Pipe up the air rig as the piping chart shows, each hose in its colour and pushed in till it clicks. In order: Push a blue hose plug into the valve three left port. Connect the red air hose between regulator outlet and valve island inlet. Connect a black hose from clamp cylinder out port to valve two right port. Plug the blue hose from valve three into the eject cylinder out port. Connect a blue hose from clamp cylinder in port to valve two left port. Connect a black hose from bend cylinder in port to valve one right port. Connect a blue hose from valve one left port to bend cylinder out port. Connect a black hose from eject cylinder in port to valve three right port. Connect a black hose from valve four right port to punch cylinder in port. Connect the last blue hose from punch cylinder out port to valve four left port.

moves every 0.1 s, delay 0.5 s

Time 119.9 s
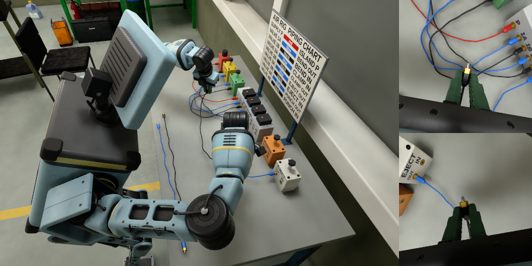C547 R547679370522597487452499412014e510631305 L519680483514597521583500444014e449645513

R513506501500483500500 L526501476500517499500e518497481
R509510499500484500500 L519506476500518499500e513499485
R507515498500484500500 L515512475500518500500
R507519497500484500500 L512519475500517500500
R508525497500485500500 L512525476500517500500
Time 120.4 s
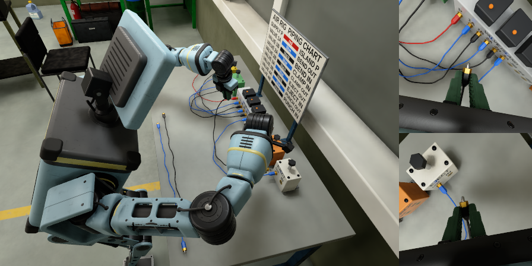C547 R564680372526597496483500401014e511634308 L541680468520597516561500420014e465644499

R509532498501487500500 L514532480500515500500
R511536499501490500500 L517536486500512500500
R512532500500494500500 L516535493500507499500
R511525502 L513529498500503499500e504512493
R509517502500499499500 L509520501e503506494
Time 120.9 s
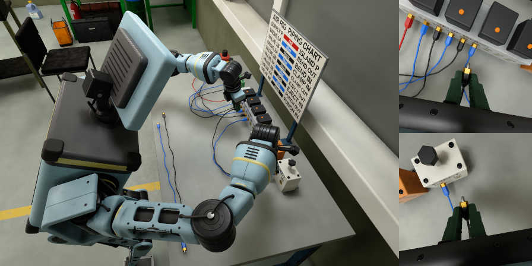C547 R568689371525597503511500401014e512641305 L548688456524597509534500406014e471648492

R508511502 L508512501
L505506501
hold
R500499500
hold
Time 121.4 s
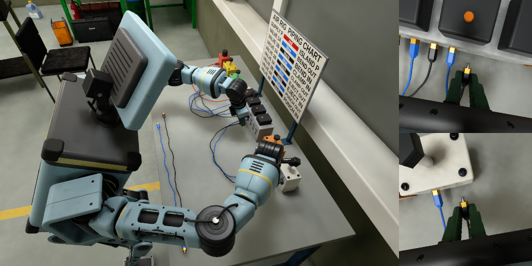C547 R574704371525597506521500402014e513649306 L556704452525597506522500402014e475655486

hold
R501501501 L501500500
R502501501 L502500500
R503500501 L503500501
R504500501 L503500502
